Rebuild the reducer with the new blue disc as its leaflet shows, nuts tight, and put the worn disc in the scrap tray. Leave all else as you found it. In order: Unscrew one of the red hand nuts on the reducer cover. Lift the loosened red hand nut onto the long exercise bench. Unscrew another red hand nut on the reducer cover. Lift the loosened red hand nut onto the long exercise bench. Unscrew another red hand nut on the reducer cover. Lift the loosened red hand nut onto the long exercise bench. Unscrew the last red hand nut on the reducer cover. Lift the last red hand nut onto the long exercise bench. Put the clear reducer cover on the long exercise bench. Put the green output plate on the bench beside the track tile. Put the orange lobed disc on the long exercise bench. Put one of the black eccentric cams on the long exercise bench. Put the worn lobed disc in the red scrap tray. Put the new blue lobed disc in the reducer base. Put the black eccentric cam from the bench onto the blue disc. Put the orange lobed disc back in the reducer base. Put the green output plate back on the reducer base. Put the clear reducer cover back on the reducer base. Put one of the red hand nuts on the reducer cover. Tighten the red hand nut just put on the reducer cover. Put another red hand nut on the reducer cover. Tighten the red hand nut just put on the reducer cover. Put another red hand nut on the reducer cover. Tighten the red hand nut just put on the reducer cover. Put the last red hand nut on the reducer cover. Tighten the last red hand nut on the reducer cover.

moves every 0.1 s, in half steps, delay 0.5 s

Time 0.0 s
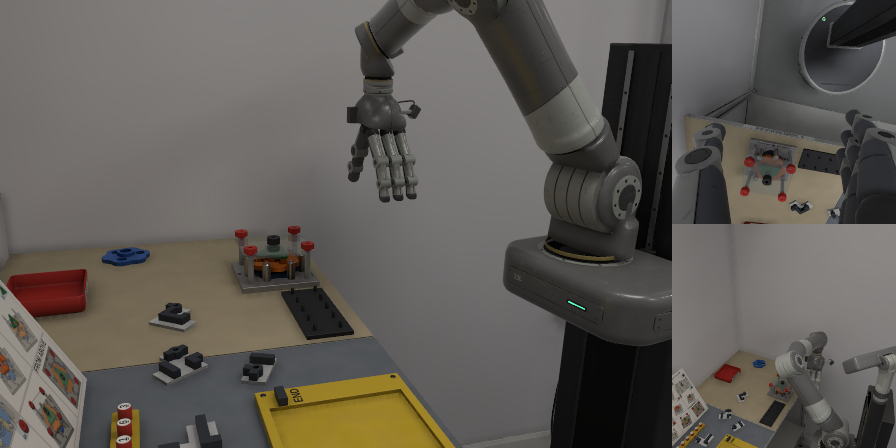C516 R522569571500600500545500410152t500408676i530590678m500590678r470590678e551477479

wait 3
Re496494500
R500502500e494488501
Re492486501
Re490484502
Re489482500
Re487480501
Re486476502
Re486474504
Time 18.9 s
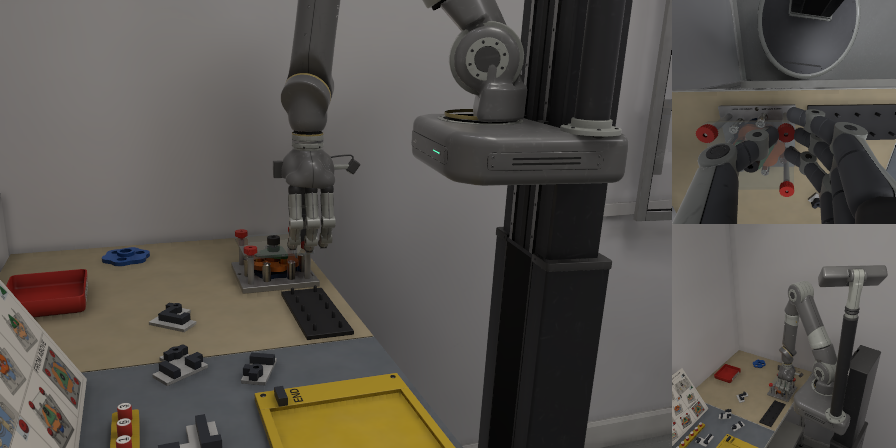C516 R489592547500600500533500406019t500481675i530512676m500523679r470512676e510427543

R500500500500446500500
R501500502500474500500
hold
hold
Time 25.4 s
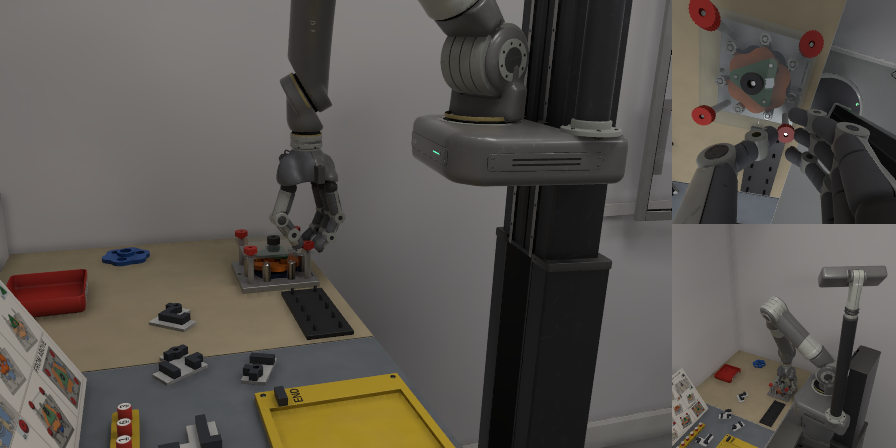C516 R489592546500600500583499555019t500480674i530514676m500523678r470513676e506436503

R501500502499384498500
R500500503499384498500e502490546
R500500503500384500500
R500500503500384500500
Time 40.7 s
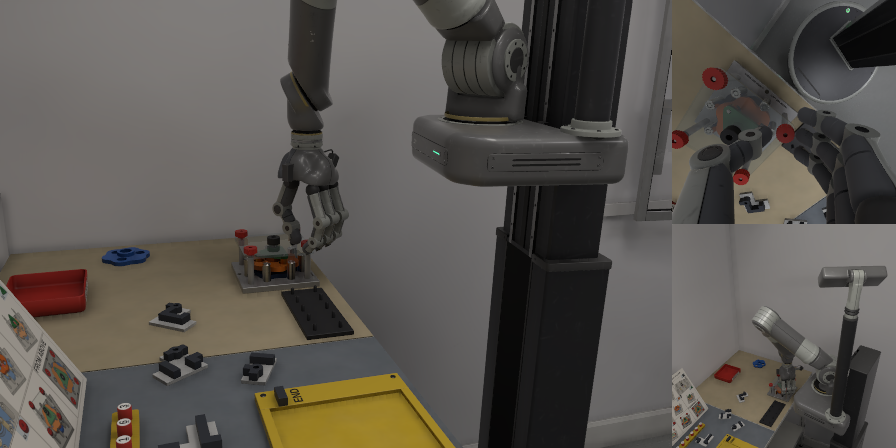C516 R489592547500600500575500434031t500472675i530526678m500526678r470526678e506445488

Rt500509500i500490500m500489500r500490500
R500500500500494500500t500511500i500489500m500487500r500488500
R500500500500488500500t500511500i500489500m500497500r500495500
R498500501500470500500t500499500i500495500m500501499r500495500
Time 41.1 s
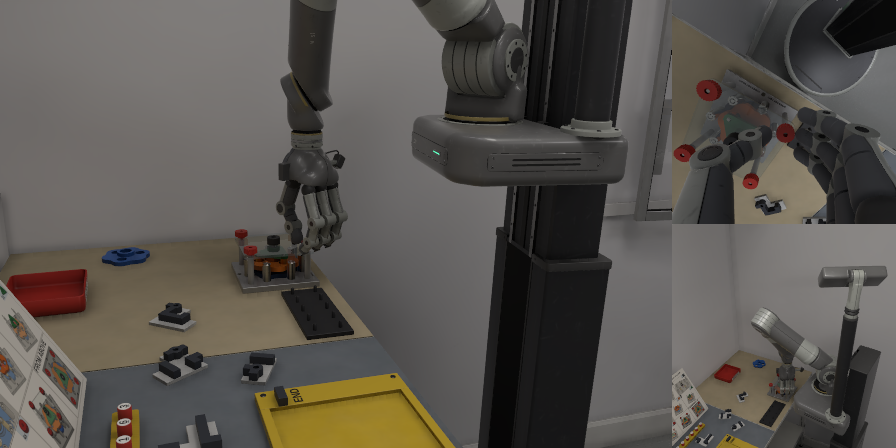C516 R489592547500600500571500430031t500472675i530526678m500526678r470526678e506445488

R497502500500450500500t500502499i500501500m500494498r500499500
R499500498500426500500t500505497i500500499m500489497r500496498
R500500500500406500500t500511496i500497498m500488497r500495498
R500500500500396500500t500511496m500488497r500495498
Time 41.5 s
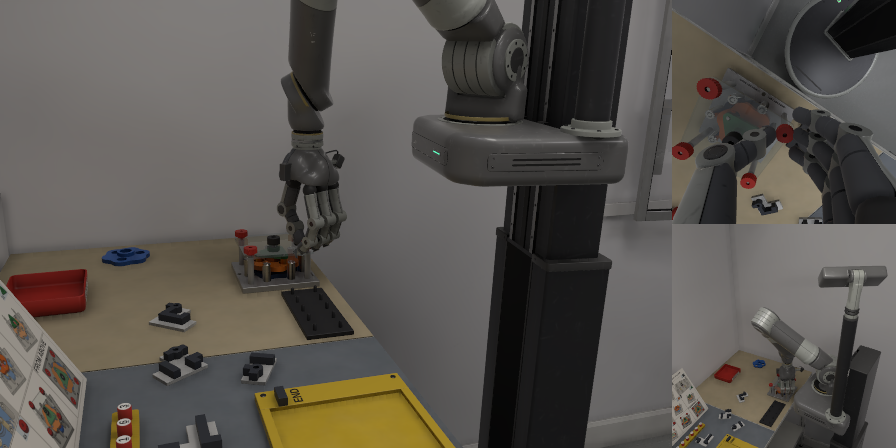C516 R489592547500600500574500433020t500478676i530518678m500522680r470517678e506445488

R499500498500396500500
R502500499500396500500
R502500499498394501500
R500500500498394501500i500499500m500487496
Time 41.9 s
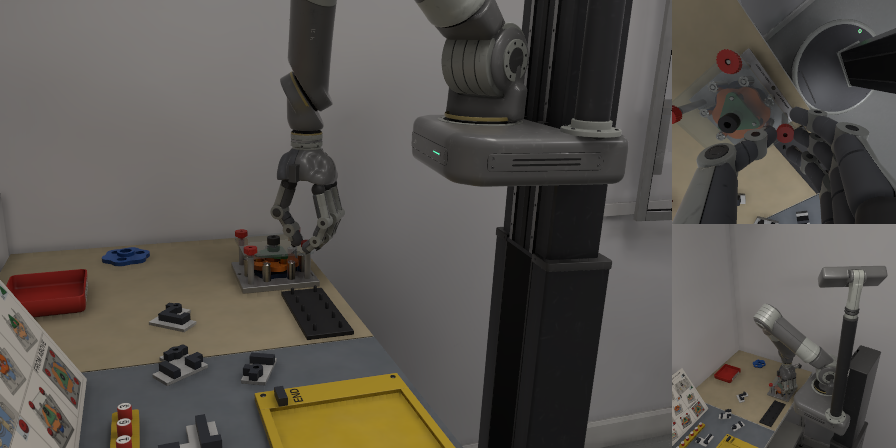C516 R489592546500600500596500473020t500479676i530515677m500522679r470514677e506442492

R500500500500394500500
R502500499500390500500e503482540
R501500502500388500500
R501500502500386500500
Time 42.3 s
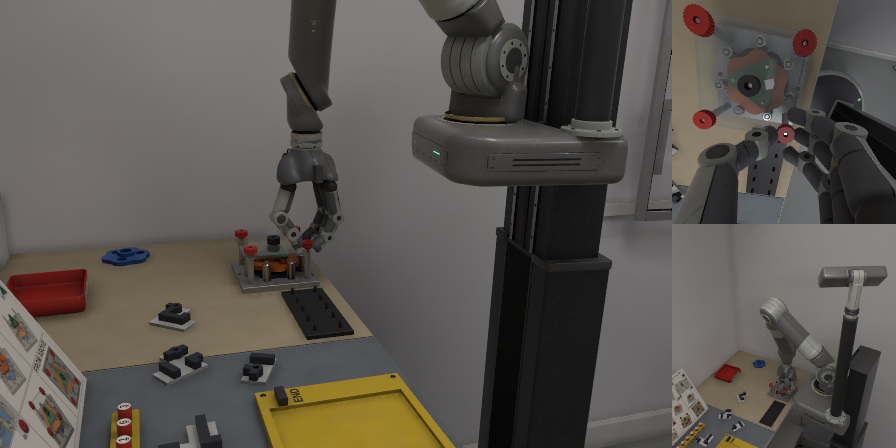C516 R489592546500600500586500550019t500480675i530512676m500522679r470510676e507437501

R501500502499384498500
R501500502499384498500
R501500502497386500500
R501500502497386500500
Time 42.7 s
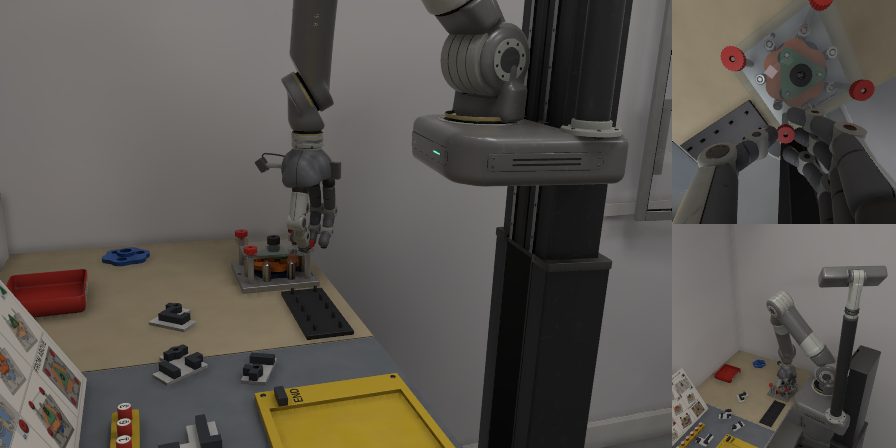C516 R489592546500600500521500598019t500480675i530512676m500522679r470510676e508432510

R500500503500384500500
R500500503500386500500
R500500503499386498500
R500500503499386498500
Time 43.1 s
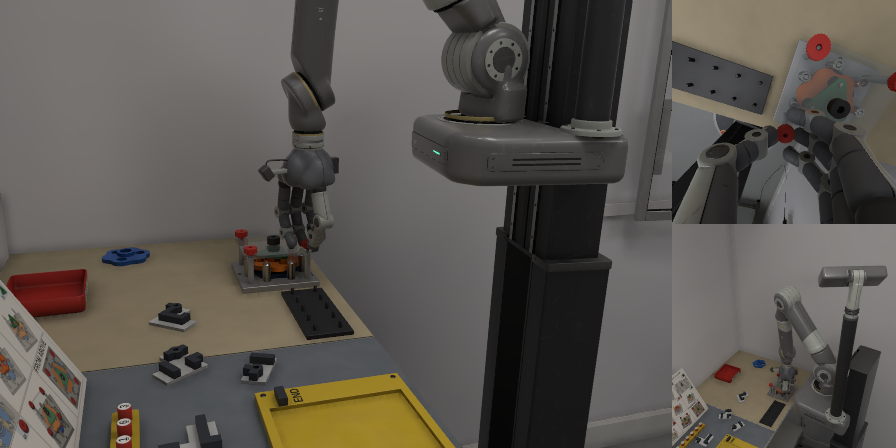C516 R489592546500600500429500571019t500480675i530511676m500522679r470510676e509428525

R498500501500386500500
R498500501500386500500
R498500501500386500500
R498502501500386500500
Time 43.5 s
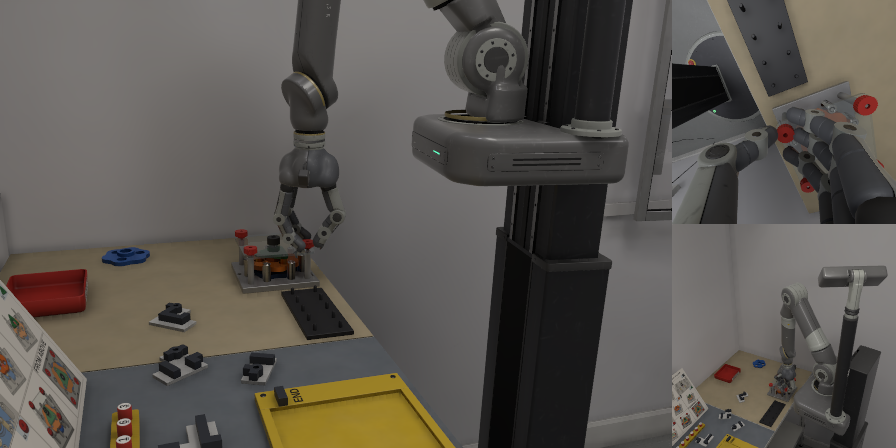C516 R490592547500600500401500490019t500480675i530511676m500522679r470510676e510427534

R498500501500388500500
R500500500500388500500e502500514
R499500498500386500500
R499500498502386499500
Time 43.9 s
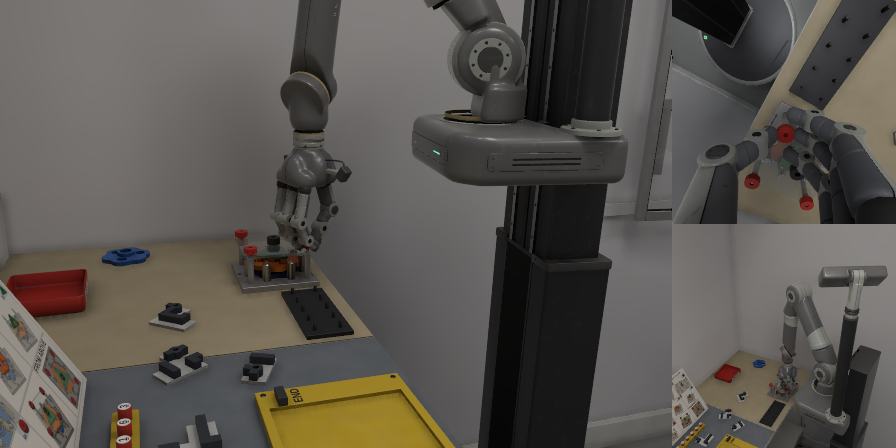C516 R489592547500600500445500416019t500480675i530511676m500522679r470510676e511426541

R498502501502386499500
R499500498500386500500
R499500498500386500500
R500500500500398500500
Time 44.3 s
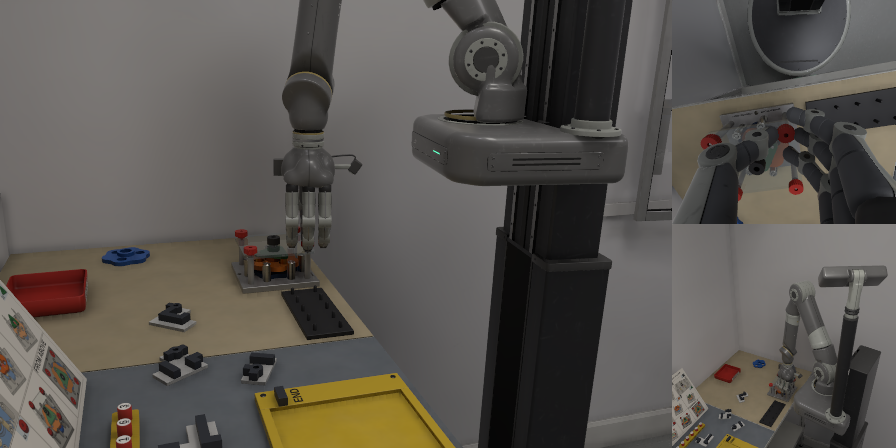C516 R489592547500600500518500402019t500480675i530511676m500523680r470510676e512426544

R499500498500424500500
R500496500500454500500
R500486500500480500500
R500472500500510500500
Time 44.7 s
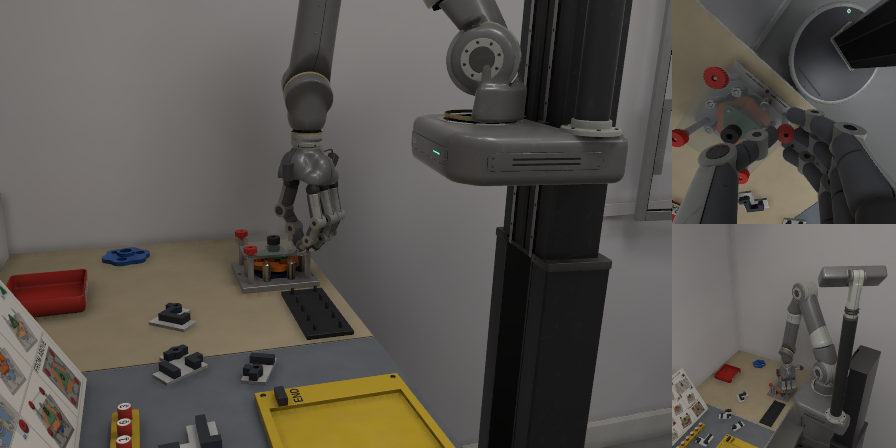C516 R489592547500600500588500452019t500480675i530511676m500523680r470510676e512426549

R497458497500548500500
R491456492500580500500
R474468483500598500500
R454482471499606498500
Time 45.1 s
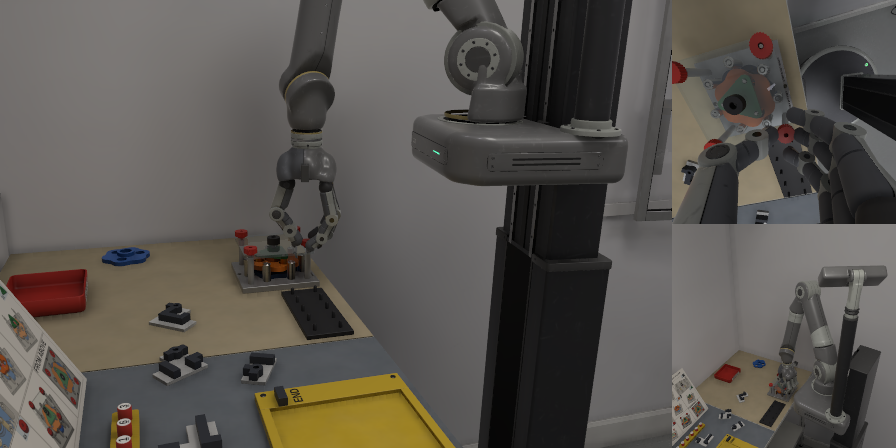C516 R488590546500600500600500502019t500480675i530511676m500523680r470510676e515426554

R440492465499612498500
R436498460500614500500
R435500456501614502500
R435500456500612500500
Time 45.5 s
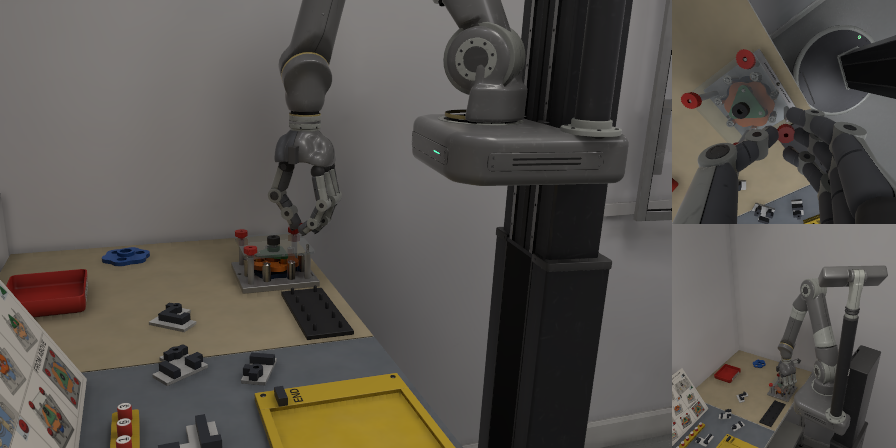C516 R487582545500600501591500459019t500480675i530511676m500523680r470510676e522422552

R435500458498612501500
R435502461500614503500
R440506462501614502500
R447512464500614500500
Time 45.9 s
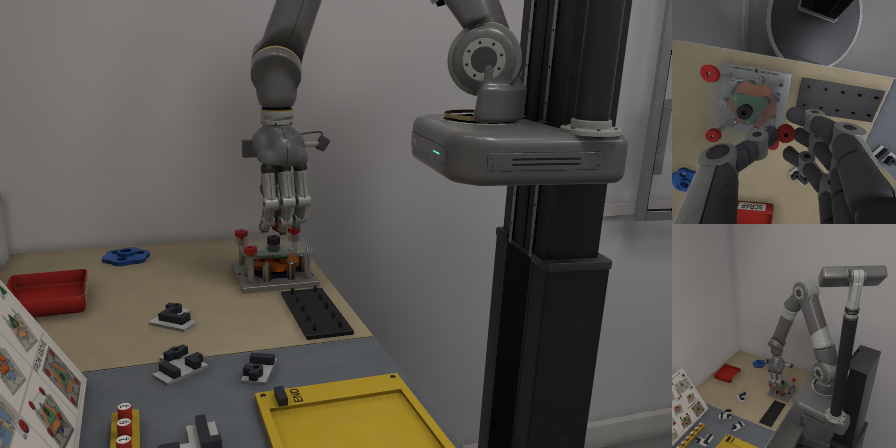C516 R474581537501600500529500404019t500480675i530511676m500523680r470510676e518422543

R454524471500614500500
R465536478500614500500
R477550486500614503500
R488562492500614503500
